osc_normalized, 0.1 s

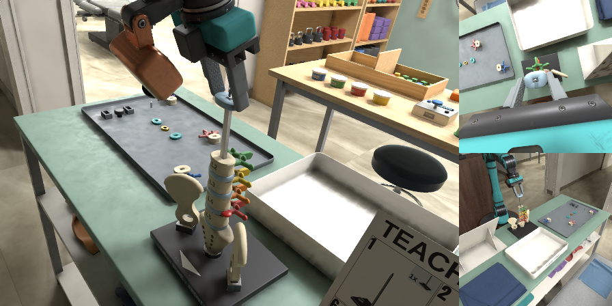R 621 -101 1095, 39 3 -92, 1 -100 -3, 45. Camera 337 -446 1268, 56 65 -52, 79 -60 10

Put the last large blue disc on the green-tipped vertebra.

[0.002, -0.001, -0.115, 0.000, 0.000, 0.000, 0.36]
